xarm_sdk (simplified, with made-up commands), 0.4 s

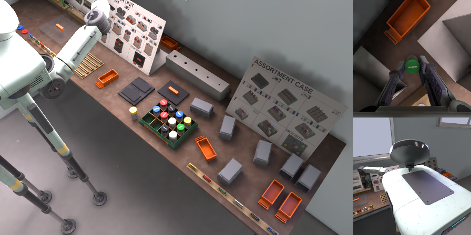R 815 329 60, 9 -9 -99, -69 -72 0, 33. Base. Camera 11 -953 1143, 41 38 -83, 68 -74 0
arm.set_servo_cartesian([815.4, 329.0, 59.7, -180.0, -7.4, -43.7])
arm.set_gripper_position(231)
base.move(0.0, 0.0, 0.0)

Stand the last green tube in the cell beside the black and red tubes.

arm.set_servo_cartesian([805.9, 338.7, 107.4, -179.9, -7.4, -43.7])
arm.set_gripper_position(189)
base.move(0.0, -0.2, 0.0)
